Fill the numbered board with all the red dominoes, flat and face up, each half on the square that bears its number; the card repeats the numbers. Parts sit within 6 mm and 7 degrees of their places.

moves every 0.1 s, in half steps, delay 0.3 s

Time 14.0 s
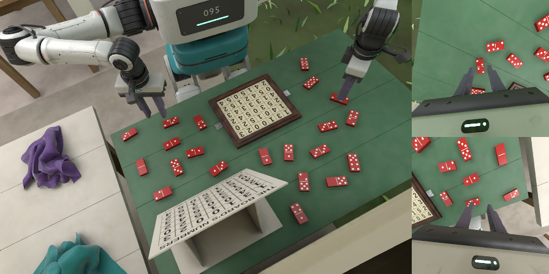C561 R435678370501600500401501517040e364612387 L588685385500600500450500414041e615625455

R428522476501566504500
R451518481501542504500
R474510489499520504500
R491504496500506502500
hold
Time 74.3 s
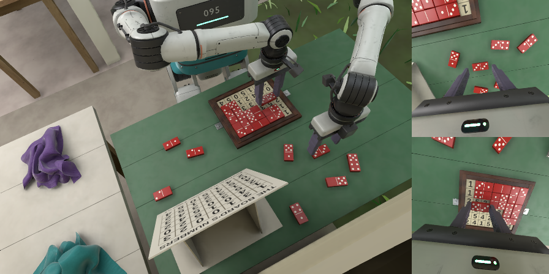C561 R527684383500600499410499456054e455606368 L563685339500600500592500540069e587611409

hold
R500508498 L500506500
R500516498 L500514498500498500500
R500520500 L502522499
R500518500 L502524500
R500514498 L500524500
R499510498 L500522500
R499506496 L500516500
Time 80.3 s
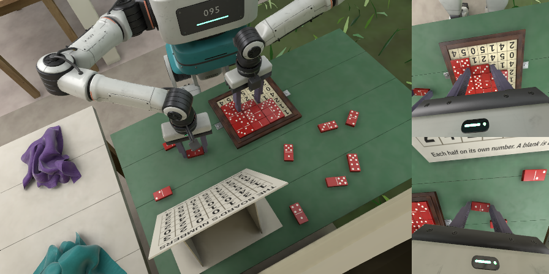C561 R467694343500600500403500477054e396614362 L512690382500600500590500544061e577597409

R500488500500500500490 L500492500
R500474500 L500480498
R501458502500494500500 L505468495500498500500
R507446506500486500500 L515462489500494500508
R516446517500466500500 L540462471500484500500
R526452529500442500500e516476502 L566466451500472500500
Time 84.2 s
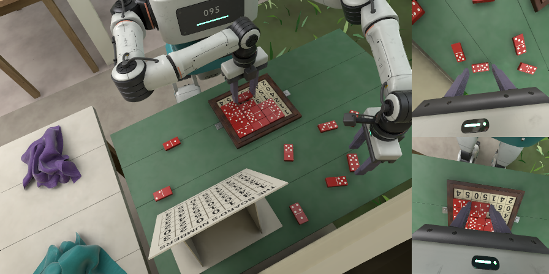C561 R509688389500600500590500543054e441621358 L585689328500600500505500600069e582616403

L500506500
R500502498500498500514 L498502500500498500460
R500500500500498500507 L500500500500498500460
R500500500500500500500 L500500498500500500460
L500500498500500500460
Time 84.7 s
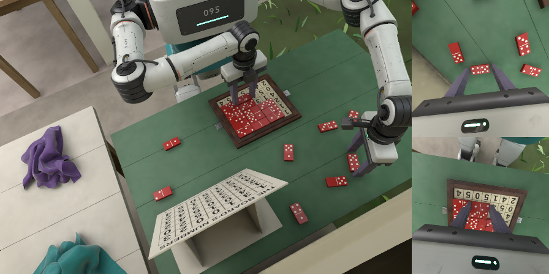C561 R508689388500600500590500543054e440622358 L585693328500600500505500600069e582618403

L498500500500500500490
L500500502500500500490
R500498500 L502498500500500500490
R500492500 L500486500
R500482500 L498472500
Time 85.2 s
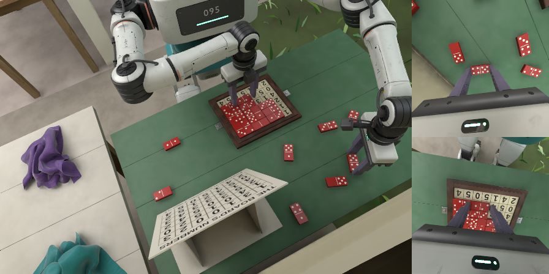C561 R509690388500600500590500544061e440622358 L585694328500600500504500600054e582618403

R495470497 L495454505500502500500
R484462492500500500508 L485444511500506500500
R460462478502500500500e454482495 L463442526500514500500
R434466461503500503500e426486492 L438448542502520500500
R410478446505500503500e401502492 L416466555502528500500
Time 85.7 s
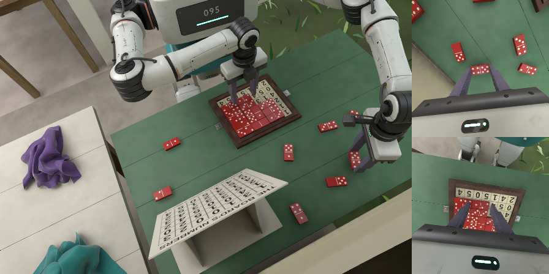C561 R508686388500600500590500544061e439620358 L584688328500600500504500600054e582615403

R396490439507498504500e385512498 L401484564502532500500e517458537
R390498435507498504500e383516508 L396494571502534500500e511464532
R389502435507500504500e387518515 L393498572501536502500e507474522
R389512435507500506500e393522523 L394502570501536502500e500480515
R389518435507498506500 L394502568501534502500e492480506
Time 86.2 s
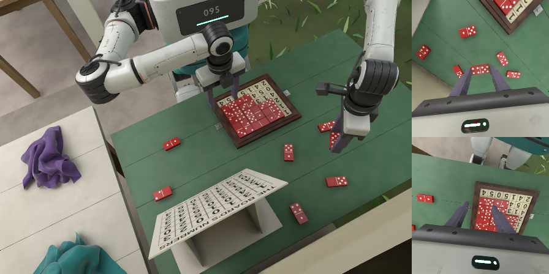C561 R489678377499600504590499544069e417618357 L567677340501600499525500597054e587603413

R394522438505498505500 L394502570504534501500
R401524442505500505500 L394500570502536500500
R425522454503500505500 L394502570501536502500
R452516471 L396504571501536502500
R477508486500500502500 L396512569501534502500
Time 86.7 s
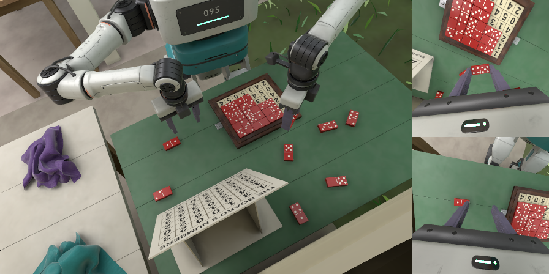C561 R459681359496599510589499545069e388625364 L538677360501600499556500583054e586596416

R493504494 L394518568502534500500
L399524565502534500500
L408524561501530502500e437492470
L431520546501522502500
L455516530500516502500
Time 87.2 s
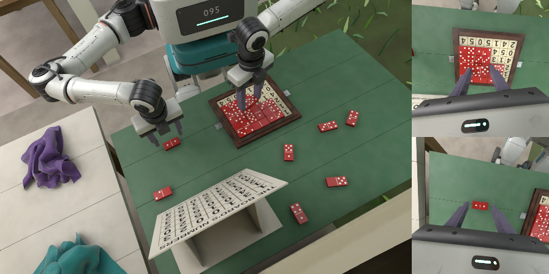C561 R447685352494599512589500545069e380628368 L510679379501600500580500560054e575592410

R500502500 L478510513
L493504504
hold
hold
L500500498
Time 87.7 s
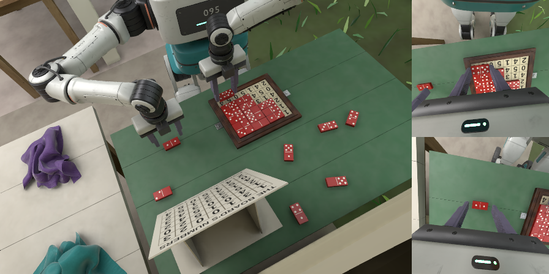C561 R447685352494599512589500545069e380628368 L493684390500600499590500544054e562591405

hold
hold
hold
R500506500 L500508500
R500512500 L500516500
R500520500 L500520500
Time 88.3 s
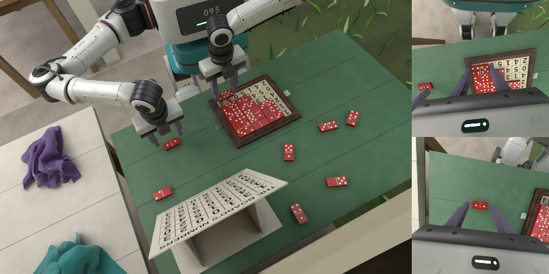C561 R447685352494599512589500545069e380628368 L493684390500600500590500544054e563591405

R500524500 L500518500500502500500
R500524500500498500500 L500514498
R500522500 L499508496
R500518500500500500500 L497504495
R500512500 L499504496
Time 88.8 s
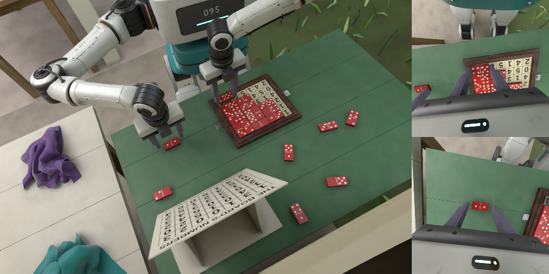C561 R447689352494599512589500545069e380629368 L493688390500600500590500544054e562593403

L500506498
R500502500500500500460 L500508498500500500515
R500500500500500500460 L500506500500500500507
R500500500500500500460
L500500500
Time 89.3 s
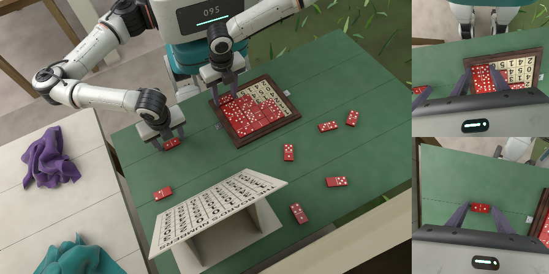C561 R447693352494599512589500546069e380631368 L493690389500600500590500543054e561594403

R500500500500500500460
R500500500500500500490
R500498500500500500490 L500498500
R500486500500500500490 L500488500
R502472500 L500472498
R508456502500504500500 L505454497
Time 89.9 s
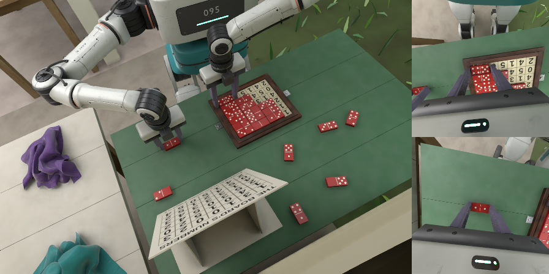C561 R447693352494599512589500546054e380631368 L493690389500600500590500543061e561594402

R517444504500514500500e512470495 L517442492500498500508
R544442513500536500500 L543442478500496500500
R573448521502558500500 L571448464500494500500
R600466527502576500500 L597466452502492500500
R616484531500590500500 L611484443502490499500
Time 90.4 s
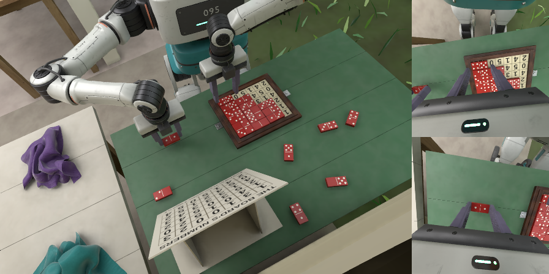C561 R449684353495599512591500541054e381627367 L495681388500600500590500544061e564591406

R621494535500598500500e572474477 L618496441500490498500
R623498535500600498500e577470482 L618500439499490498500
R623500535499596498500 L618502439498490500500
R623502535499592498500 L618504439500490500500
R624502533500576498500 L620512440500490498500
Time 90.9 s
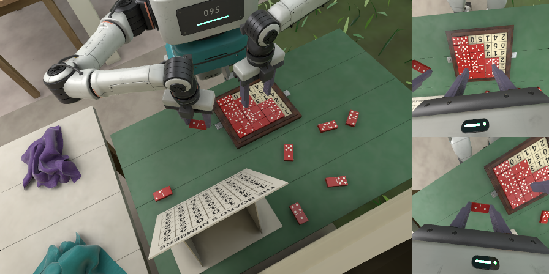C561 R475676360503599513595501469054e399619360 L521673374500600500586500551069e583594415

R624504533500554498500 L618520439499490498500e520522509
R624512533499530498500 L614524442499490498500
R624518533499512498500 L604522446499492498500
R618524532 L579522458499494498500
R608526529 L550518471499496498500
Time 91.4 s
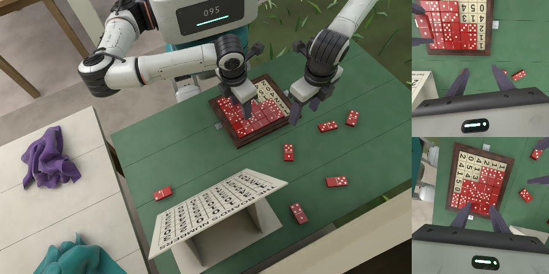C561 R509677370511599508549501413054e427613358 L553675358499600501581500559069e594602421

R581522522 L524510485
R554516514
R528510505 L499500498
R508506500499500498500 L499500498
hold
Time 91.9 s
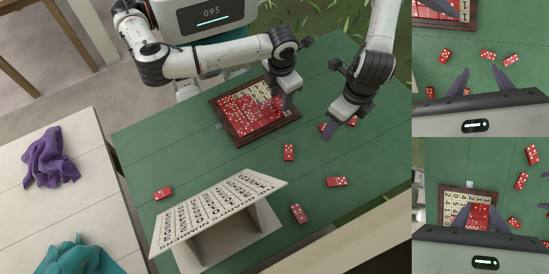C561 R538682378511599507544501410054e456616365 L572680348500600501578500563069e595607419

hold
hold
hold
hold
R502508500
R502516500
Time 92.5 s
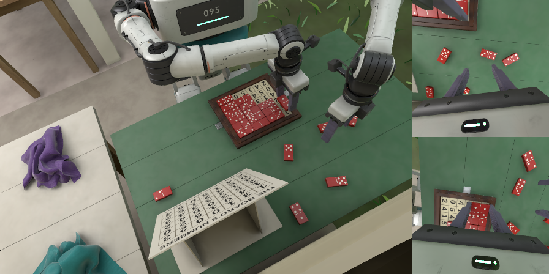C561 R542684379512599506544500410054e459617366 L572681348500600500578500563069e595607419

R502520500
R500518500
R499514498
R499508496
R499506496
R499504496
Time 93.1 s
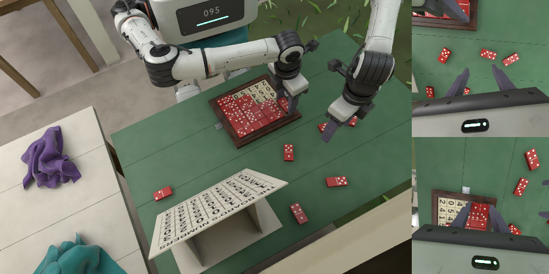C561 R542687379512599506544500410054e459619366 L572681348500600500578500563069e595607419

R499506498
R500510498500500500514
R500508500500500500507
R500502500
hold
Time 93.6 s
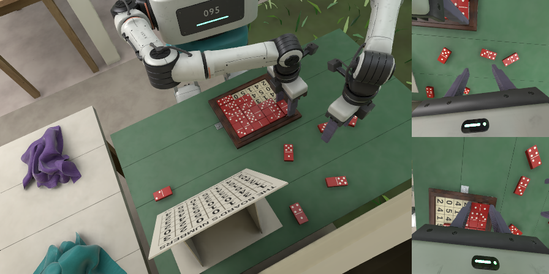C561 R542689378512599506544500410054e459620366 L572680348500600500578500563069e595607419

hold
hold
R500498500 L500500498
R500486500 L501500490498504500500
R498472500 L498502477498512500500
R495456497e493472502 L496508443495530497500
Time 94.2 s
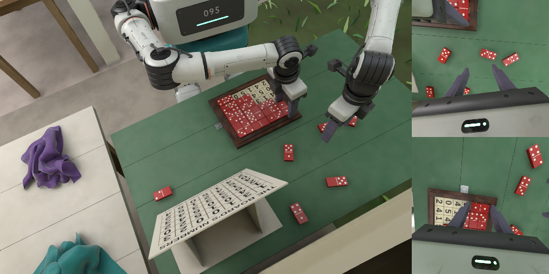C561 R542690378512599506544500410061e459620366 L572680348500600500578500563069e595607419

R486446490500502500508 L494512408491548494500
R459444475500508502500 L494514385487560495500
R433450463499512504500 L493516379484562496500
R410466448499516506500 L494514400486550497500
R395484441498518508500 L496510433491534496500
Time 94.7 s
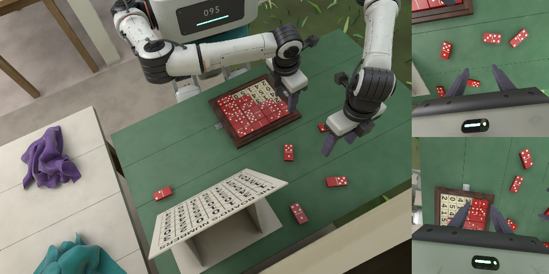C561 R539680376513599505542500409061e457615366 L571682332502600495592500539069e588610411

R388496437498520508500 L501504465492518498500
R388502437498520508500 L501502486
R388512437499520510500
R389520435499520510500e414504497
R394524438500518508500e417506502 L500500500
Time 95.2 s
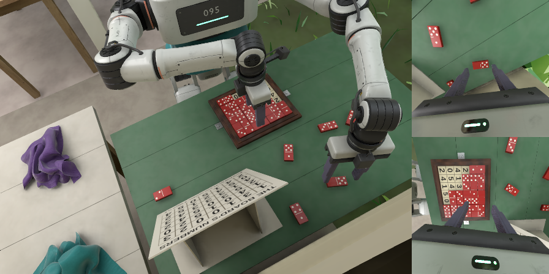C561 R513674361508600502527499404069e435610360 L570685314500599487600500506069e573619398

R403522445498516508500
R426520459499512506500 L500500500
R453514474501508504500
R477508486
R491504494500502502500
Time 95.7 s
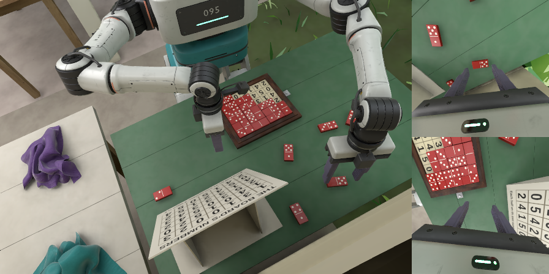C561 R484679345502600500510500401069e411612359 L570685313501599486600500506069e574619398

hold
hold
R502500500
hold
hold
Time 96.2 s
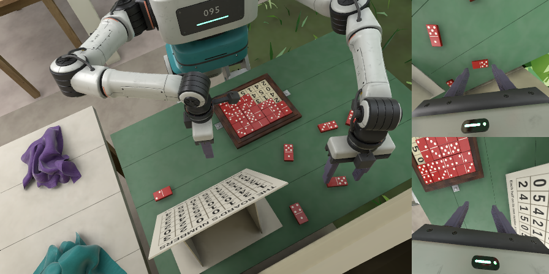C561 R480680342500600500507500400069e406613360 L570685313501599486600500506069e574619398

hold
L500506500
L500514500
L502520500
L502524499
L502524499
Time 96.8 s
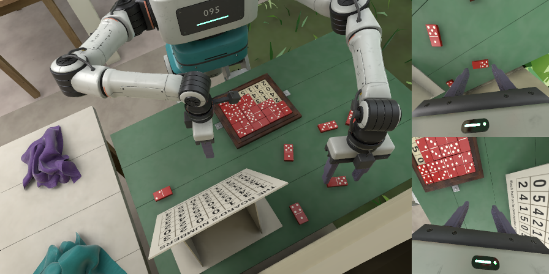C561 R480680343500600500507500400069e406613360 L570686313501599486600500506069e574619398

L500522500
L500516500
L500512500
hold
L502504500500502498460
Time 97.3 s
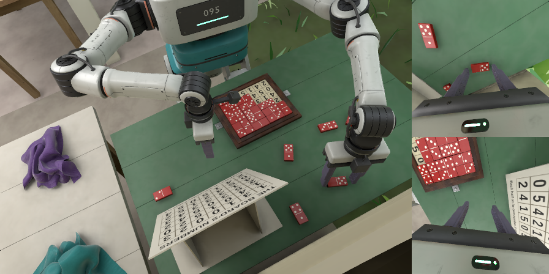C561 R480680343500600500507500400069e406613360 L570692313501599486600500506069e574622398

L502502500500502498460
L500500500500500500460
hold
L500500500500500500460
L500500500500500500490
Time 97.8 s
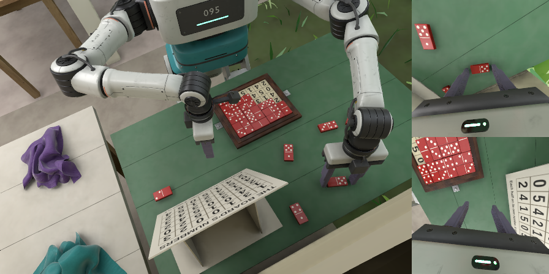C561 R480680343500600500507500400069e406613360 L570693313501599486600500505063e574623398

L500498500500500500490
L500486500500500500490
L500472500
L495454505
L488442516500498500500
L470440538500494500500
L449448562502490500500e540444545
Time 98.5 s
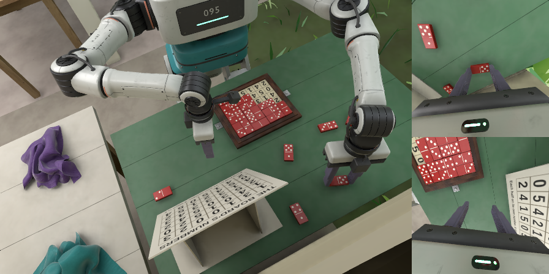C561 R480680343500600500507500400069e406613360 L570690313501599486600500506054e574621398

L436466583502488500500e545448551
L426484597501488502500e541456550
L418496603501486502500
L415500607504486501500
L415502607504486501500
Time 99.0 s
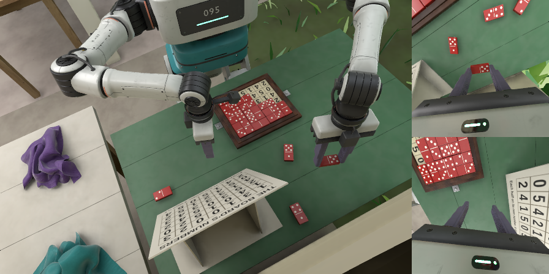C561 R480680343500600500507500400069e406613360 L560677326503599485599499512054e583608407

L415502607503484503500
L415502607501484502500e492466515
L415504607502486500500e480462507
L415512607504486501500e469464498
L415520607504486501500e462470488
